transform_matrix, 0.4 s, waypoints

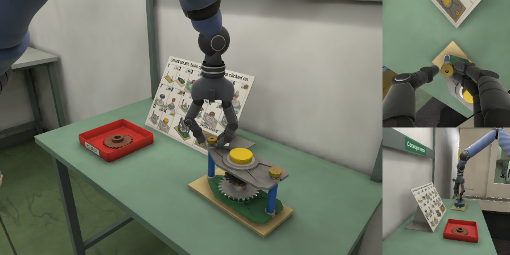R 297 -716 157, 0 0 -100, -1 -100 0, 32, tips 0 -28 176, 15 27 178, -15 27 178. Base. Camera -477 -731 562, 90 8 -44, 9 -100 0
matrix: 1.000 -0.014 -0.002 0.297 -0.014 -1.000 0.001 -0.716 -0.002 0.000 -1.000 0.157; gripper: 0.032; thumb: 0.000 -0.028 0.176; index: 0.015 0.027 0.178; middle: -0.015 0.027 0.178
base: 0.000 0.000 0.000

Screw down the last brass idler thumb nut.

matrix: 0.987 -0.164 -0.003 0.297 -0.164 -0.987 0.002 -0.714 -0.003 -0.002 -1.000 0.157; gripper: 0.006; thumb: 0.000 -0.024 0.176; index: 0.015 0.020 0.178; middle: -0.015 0.020 0.178
